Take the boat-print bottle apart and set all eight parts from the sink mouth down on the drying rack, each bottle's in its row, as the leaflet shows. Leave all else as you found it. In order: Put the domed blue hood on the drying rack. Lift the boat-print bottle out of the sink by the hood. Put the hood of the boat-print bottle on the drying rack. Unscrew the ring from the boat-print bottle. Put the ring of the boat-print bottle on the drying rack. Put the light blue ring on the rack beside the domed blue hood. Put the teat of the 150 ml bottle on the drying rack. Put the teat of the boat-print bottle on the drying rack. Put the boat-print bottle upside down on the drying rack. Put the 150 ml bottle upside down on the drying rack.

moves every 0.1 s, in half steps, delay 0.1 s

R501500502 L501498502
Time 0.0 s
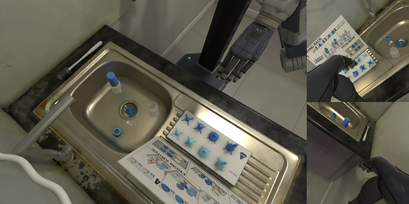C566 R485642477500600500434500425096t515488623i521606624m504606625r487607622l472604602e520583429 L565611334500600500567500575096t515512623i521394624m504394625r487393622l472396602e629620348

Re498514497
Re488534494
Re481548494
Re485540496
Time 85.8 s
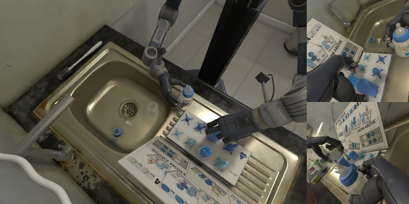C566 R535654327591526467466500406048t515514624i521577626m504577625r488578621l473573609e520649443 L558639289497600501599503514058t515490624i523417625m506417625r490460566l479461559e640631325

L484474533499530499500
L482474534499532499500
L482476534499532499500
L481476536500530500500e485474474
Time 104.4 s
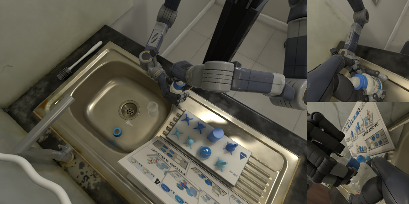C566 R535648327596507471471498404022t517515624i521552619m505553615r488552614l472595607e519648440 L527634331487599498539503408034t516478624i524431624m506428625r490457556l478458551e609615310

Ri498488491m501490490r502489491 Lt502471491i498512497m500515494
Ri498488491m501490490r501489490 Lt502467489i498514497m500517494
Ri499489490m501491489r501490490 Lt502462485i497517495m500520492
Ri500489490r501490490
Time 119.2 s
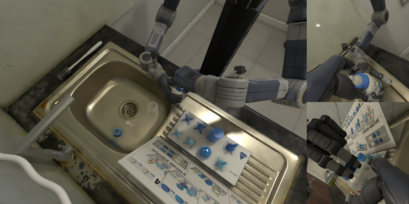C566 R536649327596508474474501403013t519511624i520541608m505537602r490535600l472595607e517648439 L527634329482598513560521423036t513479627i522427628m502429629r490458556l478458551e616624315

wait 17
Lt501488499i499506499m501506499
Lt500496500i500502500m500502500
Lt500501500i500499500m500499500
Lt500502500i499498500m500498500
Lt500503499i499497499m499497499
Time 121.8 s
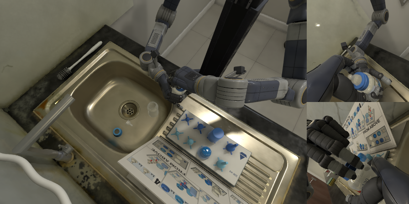C566 R537648327596509474474501403013t519511624i520541608m505537602r490535600l472595607e517648439 L527635329482598513560521423057t514494626i523422626m504423627r490460562l479461556e616625315

Lt500495499m501499499r500500502
Lt500498499i500504500m500504500
Lt500496500i500505500m500505500
Lt500495500i500505500m500505500
Lt500494500i500505500m500505500
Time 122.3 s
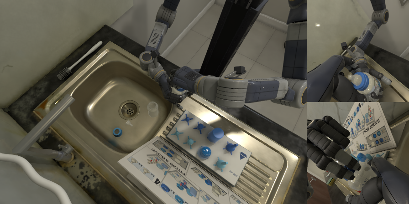C566 R536648327596509474474501403013t519511624i520541608m505537602r490535600l472595607e517648439 L527635329482598513560521423053t515492624i524424625m506424625r490460566l479461560e616625315

Lt500495500i499500500m500505500
Lt500495500i500499500m500502500
Lt500495500i500499500m500499500
Lt500495500
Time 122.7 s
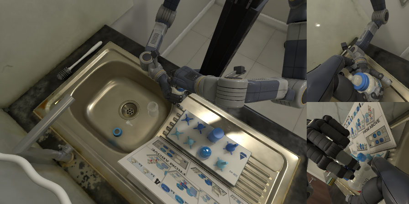C566 R537648326596509474474501403013t519511624i520541608m505537602r490535600l472595607e517648439 L527635329482598513560521423044t515485625i524426625m506428626r490460566l479461560e616625315

Lt500495500
Lt500495500
Lt500493499i499504500m500504499
Lt502479495i499512498m500512496r500500497l500499498
Lt503466488i498519495m499518493l501500497
Lt504462486i498520495m499520493r500500497l501500497
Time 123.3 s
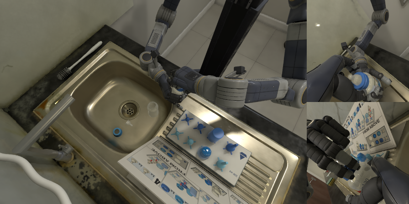C566 R536648327596509474474501403013t519511624i520541608m505537602r490535600l472595607e517648439 L527635329482598513560521423038t515479624i524426626m506427625r490460566l479461559e616625315

Lt504461485i498521494m499521492r500500497l501500497
Lm500520493r500500497
Lt504462485r500500497l500500498
Lt504465487i497519495m500518494r500500497l500500498
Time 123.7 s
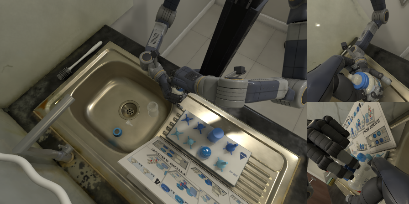C566 R536648327596509474474501403013t519511624i520541608m505537602r490535600l472595607e517648440 L527635329482598513560521423035t515478624i525427625m506428625r490460562l479461556e616625315

Lt503473492i497515497m500514496l500500498
Lr500499497l500499498
Ll500499498
R501498501 Li498515496m499515495
hold
Lr499499499l500499499
hold
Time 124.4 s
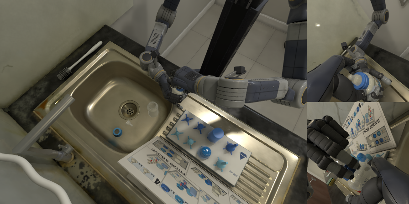C566 R536648326596509474474500403013t519511624i520541608m505537602r490535600l472595607e517648439 L527635329482598513560521423036t515479624i524427625m506428625r490459557l479460552e616625315

hold
Lr500498499l500499500
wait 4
L501498501501492499500
L501498501503484497500
L501500501503482497500
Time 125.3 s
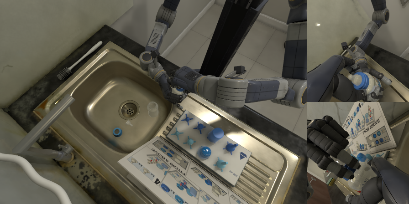C566 R536648326596509474474501403013t519511624i520541608m505537602r490535600l472595607e517648439 L527635329482598513560521423036t515479624i524428625m505428625r490457556l478458551e616625316

L501500501503482497500t505468489i497517495m500516494
L501498501503482497500t506464487i497518495m500518493e514504504
L501498501503482497500t508461485i497520494m500520492
L501500501501488499500
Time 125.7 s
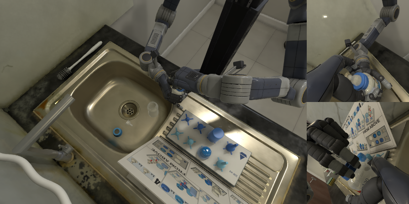C566 R536648326596509474474501403013t519511624i520541608m505537602r490535600l472595607e517648439 L527635329483598513570521432035t512478624i525428625m506428625r490457556l478458551e618626317

Lt511461485
hold
hold
L501498501501490499500
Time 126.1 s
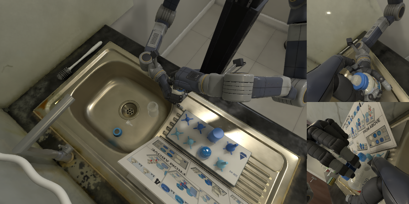C566 R536648326596509475475501403013t519511624i520541608m505537602r490535600l472595607e517648439 L528635329483598513575521437035t511478624i525429625m507428625r490457556l478458551e619627317

L501498501503482497500t512461484
L501498501503478497500
L500498500503476497500t515461485i495520494
L500500500503476497500
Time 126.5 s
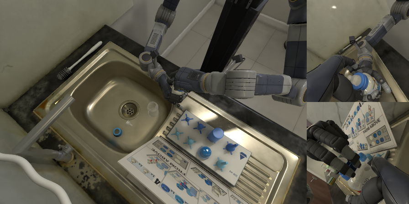C566 R536648327597509475475501403013t519511624i520540608m505537602r490535600l472595607e516648439 L528635329483598513580521445034t509477624i526429625m507428625r490457556l478458551e621628319

L500500500503476497500t518462485m498522492
L501498499503476497500t520461484
L501498499503478497500
L500500497503484497500t523461484
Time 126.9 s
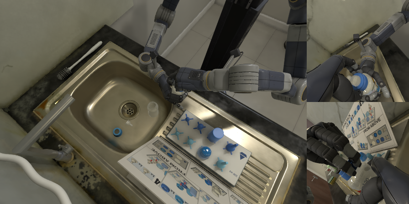C566 R537648327597508476476501403012t519511624i520541608m505537602r490535600l472595607e516647439 L528635329483598513588521457034t506477623i525430625m508427625r490457556l478458551e622631321

hold
Lt524461484
L500498500499494499500
hold
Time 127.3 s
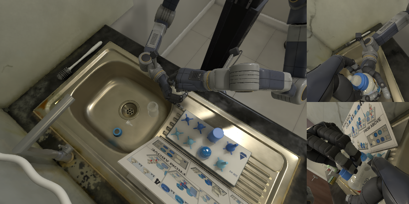C566 R537648327597508477476501403012t519511624i520540608m505537602r490535600l472595607e516647439 L528635329483598513590521462033t507477624i525429625m507429625r490457556l478458551e623631322

hold
L501500501503486497500
L503500500504474496500
L504500502504470496500e509508508
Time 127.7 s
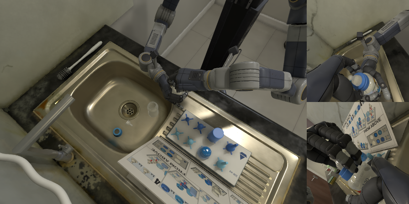C566 R537648327597509477476501403012t519511624i520540608m505537602r490535600l472595607e516647439 L528635329483598513592521467033t507477624i525430625m507429625r490457556l478458551e623632322

L503498503504472496500t523460483i495521493
L501498501503480497500
hold
hold
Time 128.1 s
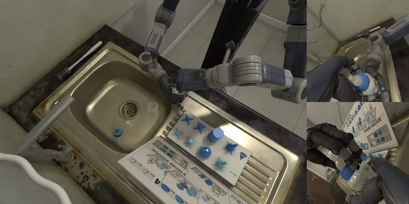C566 R537648327597509477476501403012t519511624i520540608m505537602r490535600l472595607e516648439 L528635329482598513596520480032t506477623i524430625m507431625r490457556l478458551e624633323

L503498503502484496500
L502498506504474496500
L502498506504470496500
L504498507504472496500
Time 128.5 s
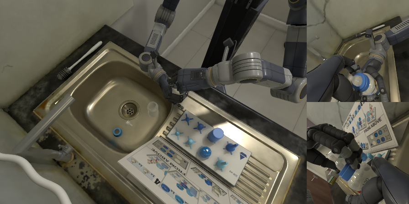C566 R537648327597509477477500403013t519511624i520540607m505537602r490535600l472595607e516648439 L528635329482598513598519491030t506476623i523430625m506433624r490457556l478458551e625634324

L503498513504482496500m498514494
hold
Lt523463484m499511495
Li498522493m501508497
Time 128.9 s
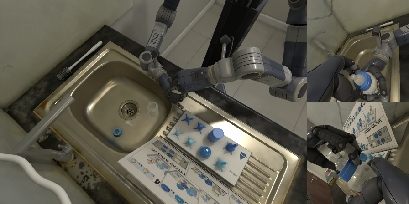C566 R537648327596509475475499403013t518510624i520540607m505537602r490535600l472595607e517648439 L528635328482598513598518501026t507474623i523429625m504437623r490457556l478458551e625635326

Rt500507500
hold
L501498501500500500500
hold
hold
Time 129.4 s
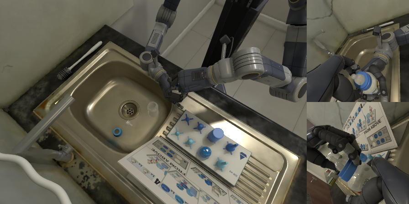C566 R537648327596509474474499403012t519511624i520539607m505537602r490535600l472595607e517648440 L528635328482598513598518500026t507473623i524429625m505437623r490457556l478458551e625635326

L501498507i496524492
hold
L501498501500500500500
hold
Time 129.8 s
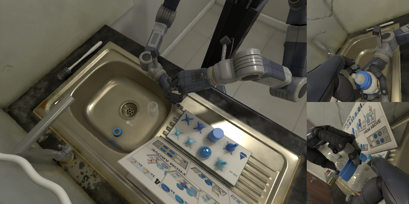C566 R537648327596509475475500403012t519511624i520539607m505537602r490535600l472595607e517648439 L528635328482598512598518500026t508473623i524428625m505437623r490457556l478458551e625635326

hold
hold
L501498501500500500500
hold
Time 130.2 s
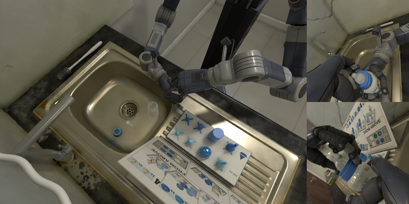C566 R537648327596509475475500403012t519511624i520539607m505537602r490535600l472595607e517648439 L528635327482597513598519499025t509473623i524428625m505438623r490457556l478458551e625635326

Li496525492m500505498
L501498504
Lt514470488i496522493m500504498
Lt508487497i498509498m500502499
Lt500501500i500499500m500499500
Lt501502500i500498500m500498500
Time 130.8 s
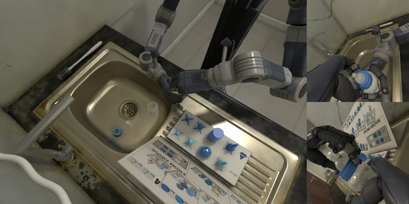C566 R537648327596509475475500403012t519511624i520540607m505537602r490535600l472595607e517648439 L528635327481597513598519498026t509473623i525427625m505438623r490457556l478458551e625635326

Lt501503500i500497500m500497500
Lt502504500i500497500m500496500
Lt504512500i499491500m500487501r500502504l501502502
Lt506517500i499489500m501482501l500501503
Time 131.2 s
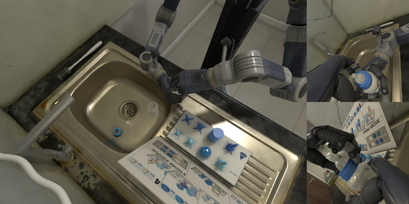C566 R536648326596509474474500403012t519511624i520540607m505537602r490535600l472595607e517648439 L528635327482597513598519499032t509476623i525424625m505435623r490457556l478458551e625635326

Lt504511501i499494500m501487501r500502507l501502506
Lt502503501i500501500l500500504
Li500503500m501499501r500500502l500500502
Lr500500502l500500502
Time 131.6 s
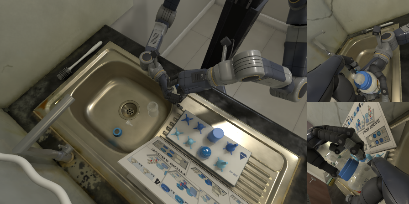C566 R536648326596509474474501403012t519511624i520540607m505537602r490535600l472595607e517648439 L528635327482597513598519499059t514491624i524415625m506418625r490460563l478460556e625635326

Lr500500502
hold
Lr500500502l501500501
hold
L501498510499508499500
L502498520497520500500l500501501
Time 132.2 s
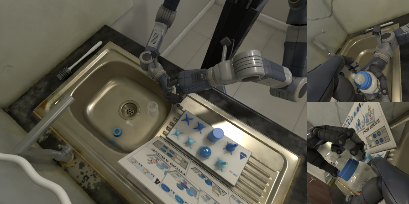C566 R536648326596509474474501403012t519511624i520540607m505537602r490535600l472595607e517648439 L528635327482597513598519499057t514489624i524417625m507418625r490460566l479460559e625635326

L502498517494530502500
L501498507493532504500
L501498501494532505500
L501498501494534505500
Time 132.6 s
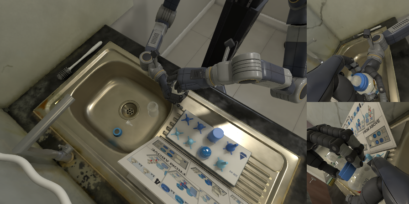C566 R536648327596509474474501403012t519511624i520540607m505537602r490535600l472595607e517648439 L528635330483598512597519483057t514489624i524417625m507418625r490460566l479461560e624633324

L501500501494534505500
L501500501496534504500
L500500503496534504500
L500498503493532504500
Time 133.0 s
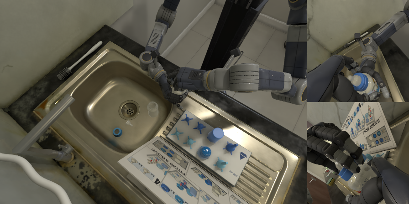C566 R537648326596509474474501403012t519511624i520540607m505537602r490535600l472595607e517648439 L528635330483598513588521458057t514489624i524417625m507418625r490460566l479461560e622631321

L501498501493532504500
L503498503494534505500e486478481
L501500501496534504500
L501500501496532504500
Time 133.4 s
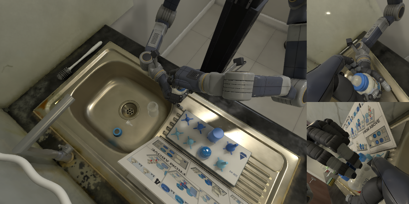C566 R536648326596509474474501403012t519511624i520540607m505537602r490535600l472595607e517648439 L528635330483598512574521436057t514489624i524417625m507418625r490460566l479461560e619627317

L500498503496520504500
L500498503499508501500
hold
hold
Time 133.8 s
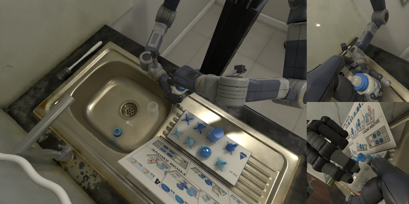C566 R536648326596509474474501403012t519511624i520540607m505537602r490535600l472595607e517648439 L528635330482598513560521423057t514489624i524417625m507418625r490460566l479461560e616624315

hold
L504500502t501495500i500505500m500505500
hold
Lt500495500i500505500m500505500
Lt500496500i500505500m500505500
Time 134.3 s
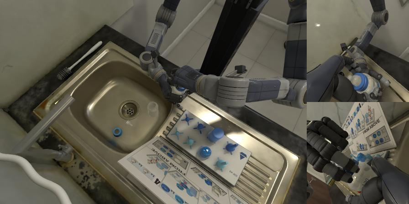C566 R537648326596509474474501403012t519511624i520540607m505537602r490535600l472595607e517648439 L528635330483598513560521423050t515486624i524421625m507421625r490460566l479461560e617624315

Lt500496500i500505500m500505500
Lt500496500i500505500m500505500
L501500501t500496500i500505500m500505500
Lt500501500i500505500m500500499
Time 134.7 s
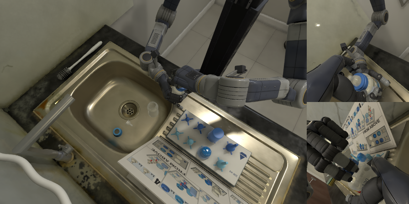C566 R537648326596509474474501403012t519511624i520540607m505537602r490535600l472595607e517648439 L528635330483598513560521423041t515482624i524426625m507426625r490460566l479461560e617624315

L501500501499498499500t500492499m500504499r500500499l500500499
L501500501501486499500t502476494i498510497m499511496r500500497l501500498
L501498501504474496500t502471492i498513496m499514495l501500497
L501498501504468496500r500500497
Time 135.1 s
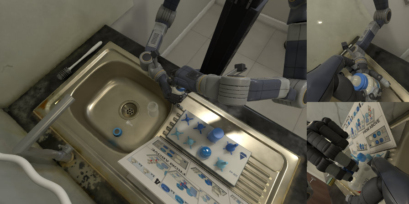C566 R536648326596509474474501403012t519511624i520540608m505537602r490535600l472595607e517648439 L528635330483598513565521427036t514479624i524429625m506427625r490460564l479461558e617625316

L501498501504466496500t505470491i498514497m500516495r500500497l501500497
L500498500506464498500t508467489i498515496m499519494r500500497
L499498499504466496500t511463486i497517495m499521492r500500497l501499498e516510509
L499500499503478497500t513464487i497516495r500500497l500500498
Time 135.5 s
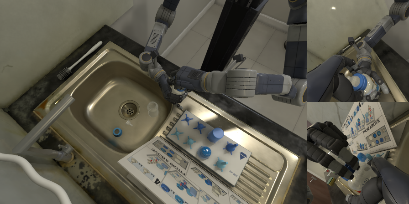C566 R536648326596509475475501403012t519512624i520540608m505537602r490534600l472595607e516648439 L528635330483598513581522446034t507478623i525431625m507426625r490460561l479461555e621629319

L500500497t516464487l500500498
Lt517464486r500499498l500500498
hold
Lt518464486m497522491r500499498l500499499
L499498496503484497500t519463486r499499499
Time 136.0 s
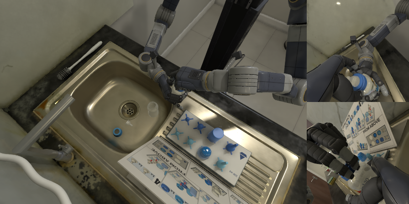C566 R536648326597508476476502403011t519512624i520540608m505537602r490534600l472595607e516648439 L528635330482598513584522451034t507477623i525431625m508426625r490459558l479461552e622630320

L499500493504470496500
L498500491506462495500t520463486i496516495r500499499l500499499
L499500490506462495500
L499500490502472496500t523463486i495516495r500499499l500499499
